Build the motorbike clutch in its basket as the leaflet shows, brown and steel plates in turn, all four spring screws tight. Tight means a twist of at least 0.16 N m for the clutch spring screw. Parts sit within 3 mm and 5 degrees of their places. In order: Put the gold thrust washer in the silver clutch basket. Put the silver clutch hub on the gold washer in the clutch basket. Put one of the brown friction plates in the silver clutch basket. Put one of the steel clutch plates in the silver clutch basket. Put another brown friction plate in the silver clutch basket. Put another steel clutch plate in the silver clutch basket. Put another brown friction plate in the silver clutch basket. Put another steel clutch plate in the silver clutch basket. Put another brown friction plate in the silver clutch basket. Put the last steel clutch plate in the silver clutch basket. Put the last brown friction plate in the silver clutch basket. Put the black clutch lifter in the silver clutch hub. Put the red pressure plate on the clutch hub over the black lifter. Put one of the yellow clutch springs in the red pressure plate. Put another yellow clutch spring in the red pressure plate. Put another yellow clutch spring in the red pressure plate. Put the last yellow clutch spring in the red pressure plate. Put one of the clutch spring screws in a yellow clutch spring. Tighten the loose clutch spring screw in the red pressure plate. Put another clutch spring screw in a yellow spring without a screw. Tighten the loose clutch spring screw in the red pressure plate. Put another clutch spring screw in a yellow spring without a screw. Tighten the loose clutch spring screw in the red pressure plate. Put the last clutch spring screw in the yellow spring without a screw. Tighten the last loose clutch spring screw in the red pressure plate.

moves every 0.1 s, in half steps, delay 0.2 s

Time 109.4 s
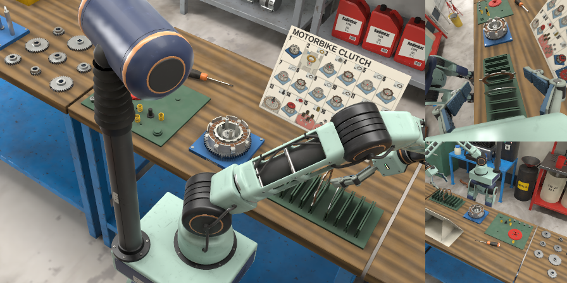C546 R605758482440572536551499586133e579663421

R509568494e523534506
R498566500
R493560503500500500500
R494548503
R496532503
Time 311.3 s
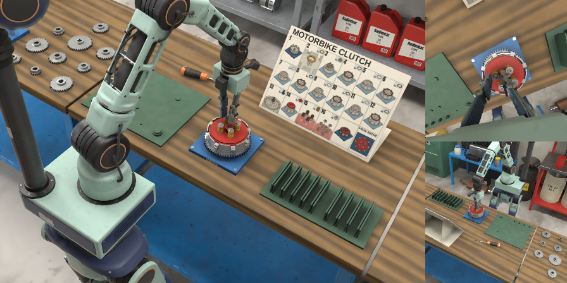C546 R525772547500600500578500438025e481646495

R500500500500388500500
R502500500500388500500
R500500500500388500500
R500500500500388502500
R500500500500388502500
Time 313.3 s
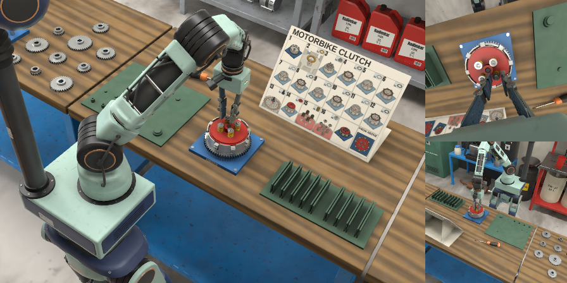C546 R525772547500600501414500552025e503654477

R500500500500592500500
R500500500500608500500
R500500500500610500500
R500500500500610498500
R500500500500612498500
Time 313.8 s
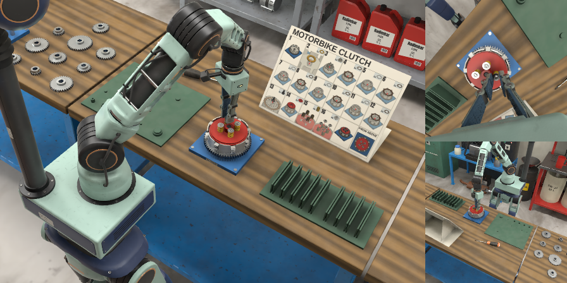C546 R525773547500600500459500591018e498652481

R502500500500610500500
R502500500500612500500
R500500500498612500500
R500500498498612500500
R500500498498610500500
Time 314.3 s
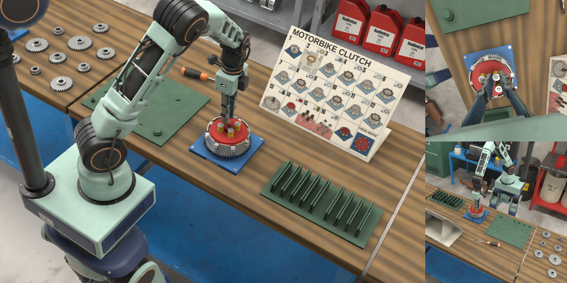C546 R525773547500600501568500573018e489648488

R500500498498612500500
R500500498498612500500
R500500498500610500500
R500500498500610500500
R500500498498610500500
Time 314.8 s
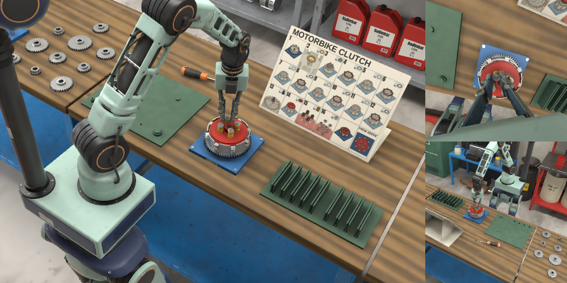C546 R525773547500600500599500486018e484647493

R500500498498610500500
R500500498500612500500e485498515
R500500498500612500500
R500500500498610500500
R498500500498610500500
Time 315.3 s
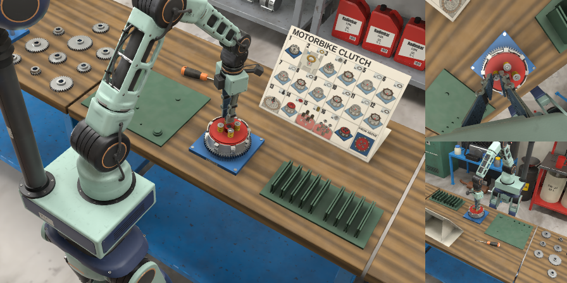C546 R525773547500600501536501407018e479646498

R498498500500612498500
R500498500500610498500
R500498500500610500500
R500498500500612500500
R500498500500612500500
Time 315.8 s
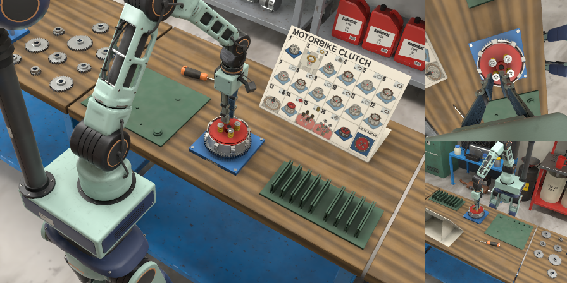C546 R525773547500600500437500423018e473647504

R500498500500614500500
R500498500500612498500
R500498500500610498500
R500498500500606500500e481508518
R500498500500566500500
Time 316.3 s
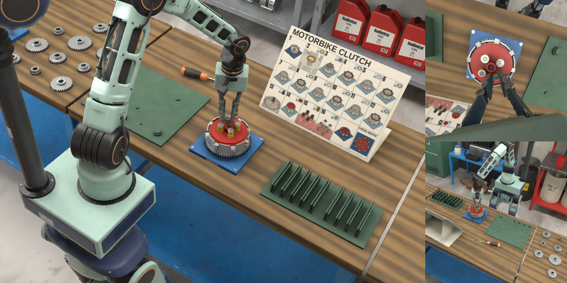C546 R525773547500600500402500518018e467648510

hold
hold
hold
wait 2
R500496500
hold
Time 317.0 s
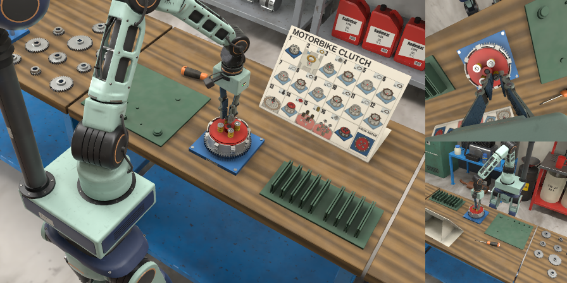C546 R525773547500600500422500563018e464649512

hold
R500496500500496500515
R500496500500486500506
R500498500498448500500
R500502500498410500500
R500502500500392500500
R500500498500388500500
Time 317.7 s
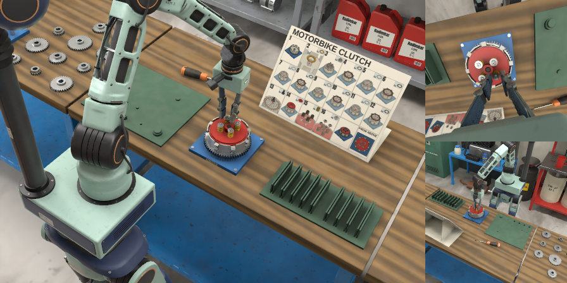C546 R525772547500600500408500539025e465649511

R500498498500386500500
R500500500500388502500
R500500500500388502500
R500500500500390500500
R500500500500388500500
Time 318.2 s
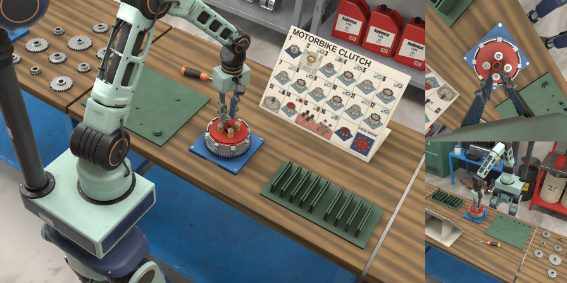C546 R525772547500600500421500439025e471647505

R500500500500390502500
R500500500500390502500
R500500500500390500500
R500500500500388500500
R500502500500388500500
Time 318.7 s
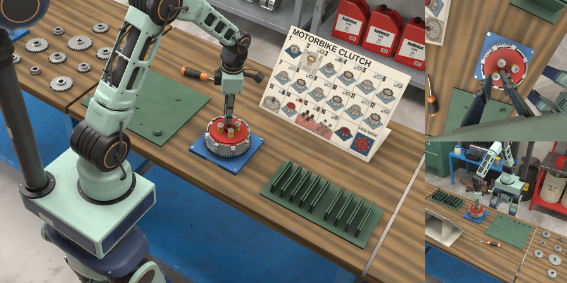C546 R525772547500600500515500401025e477646500

R500502500500388502500
R500500500500390502500
R500500500500388500500
R500500500500386500500
R500500500500388500500
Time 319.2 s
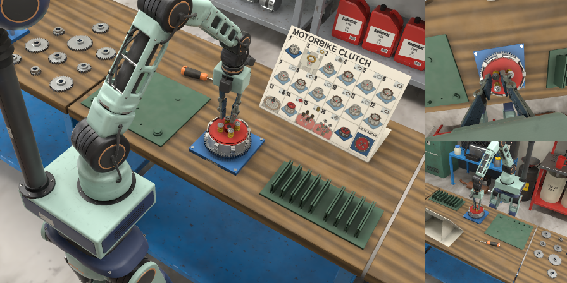C546 R525772547500600500594500465025e482646495

R500500500500388500500
R498500500500390500500e528506476
R500500500500390502500
R502500500500388502500
R500500500500390500500
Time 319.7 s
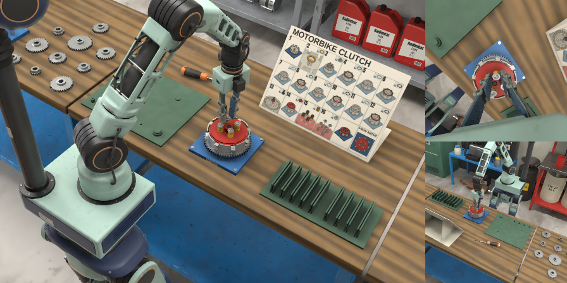C546 R525772547500600500576500566025e488647489

R498500500500390500500
R500502500500388500500
R502500500502390500500
R500500500500388502500
R498500500500386502500
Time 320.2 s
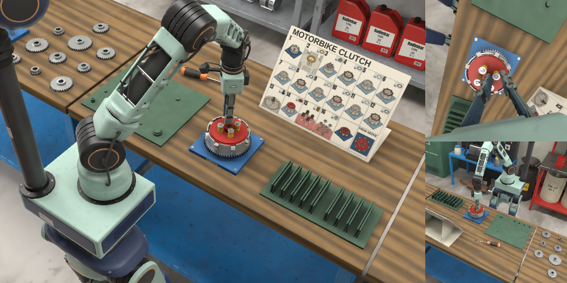C546 R525772547500600500480500598025e496650483

R500502502500396500500
R500500500500436500500
hold
hold
hold
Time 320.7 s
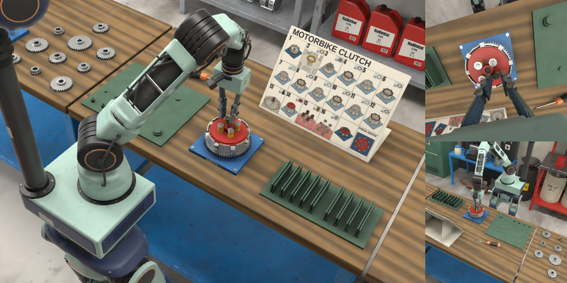C546 R525772547500600500414500552025e503654478

R500500500500500500500
R500500500500500500476
R500500500500504500500
R500500500500516500500
R500500500500552500500
R500500500500590500500
R500500500500610500500
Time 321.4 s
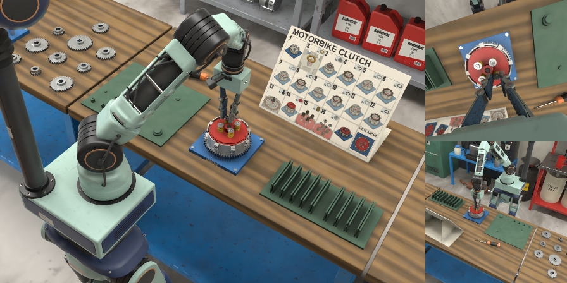C546 R525772547500600500420500560019e501653479

R500500500500612498500
R500500500500612498500
R500500500500610500500
R500500500498612500500
R500500500498612500500
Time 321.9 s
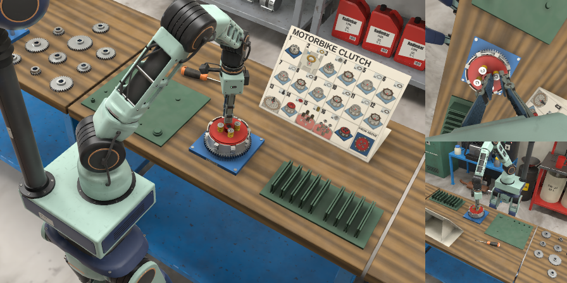C546 R525773547500600500500500600019e495650484

R500500498500610500500
R500500498500612500500
R500500500498612500500
R500500500498612500500
R500500498498612500500
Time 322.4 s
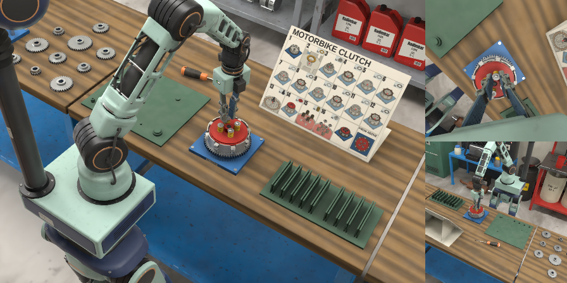C546 R525773547500600501587500549019e488647489

R500500498500612500500
R500500500500612500500
R500500500498612500500
R500500500498610500500e485500515
R500500498500610500500
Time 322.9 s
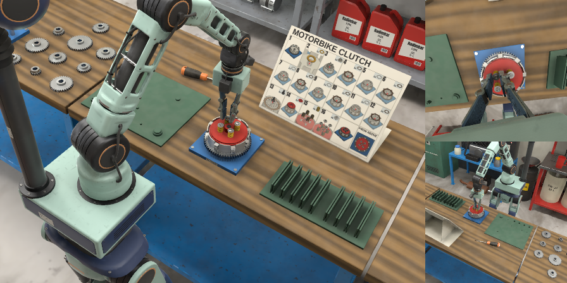C546 R525773547500600501584500446019e481646495

R500500498500610500500
R500500500500612500500
R500500500500610498500
R500500500500612498500
R500500500500610500500
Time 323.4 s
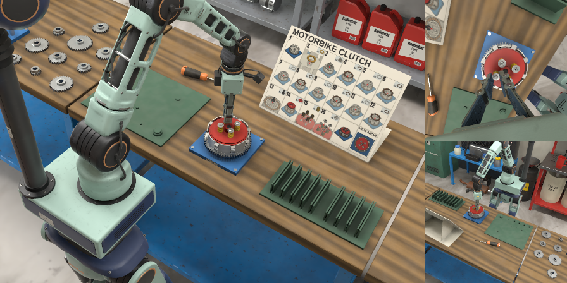C546 R525773547500600500495500400019e477646500

R500500498500612500500
R500500498500612500500
R500500498500612500500
R500500500498614500500
R500500500498612498500
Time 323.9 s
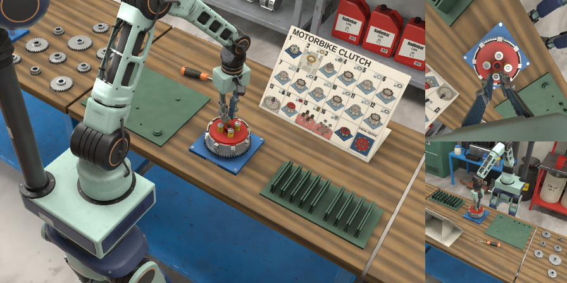C546 R525773547500600501410500455019e471647506

R500500500500610498500
R500500498500606500500
R500500500500566500500
R500500500498522498500
hold
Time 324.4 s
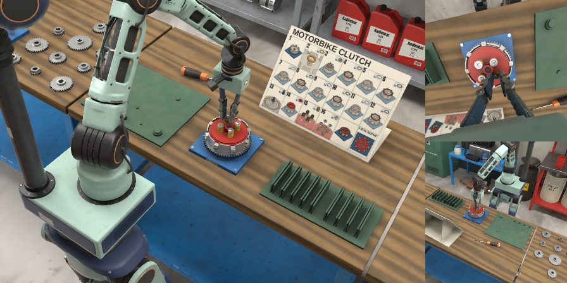C546 R525773547499600501420499560019e464650513

hold
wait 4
R500500498500500500500
hold
hold
R500500500500496500514
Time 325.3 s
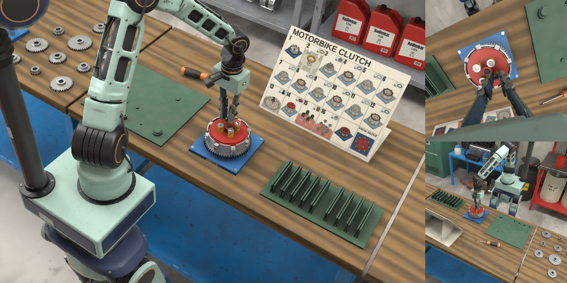C546 R525773547500600500423500563019e463650513

R500500500500484500506
R500500500500448500500
R500500500500408500500
R502500500500392500500
R500502500500388500500
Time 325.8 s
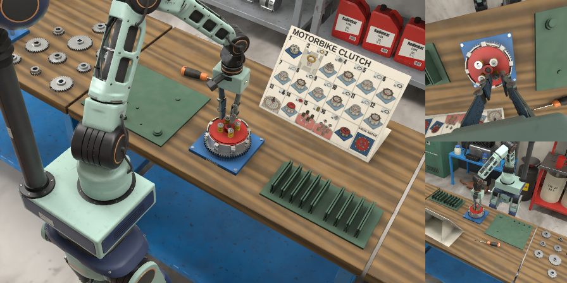C546 R525773547500600500405500530025e466649511

R500500500500390500500
R500500500500388502500
R500500500500388502500
R500500500500386500500
R500500500500388500500e526496475
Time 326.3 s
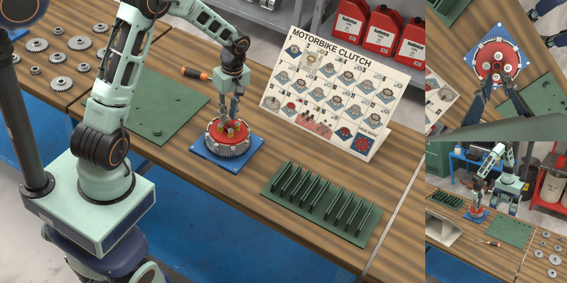C546 R525773547500600500420500439025e471647506

R500500500500388500500
R502500500500388500500
R500500500500390500500
R498500500500388502500
R500500500500388502500
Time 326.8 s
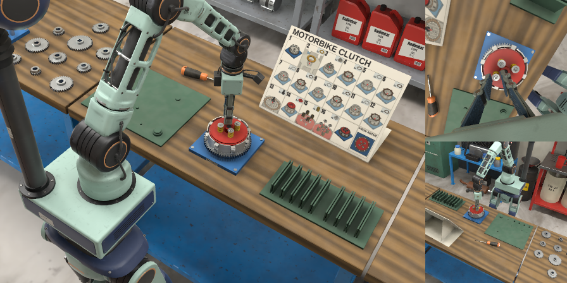C546 R525773547500600500515500401025e477646500

R500500500500390500500
R500500500500390500500
R500500500500390500500
R500500500500388500500
R500500500500388500500
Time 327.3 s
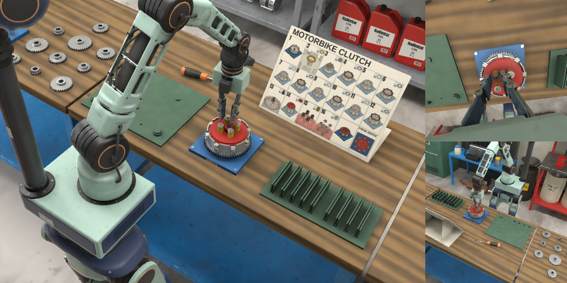C546 R525773547500600500594500465025e483647494

R500500500500390500500
R500500500500390500500
R500502500500390500500
R500502500500388500500
R500500500500386500500
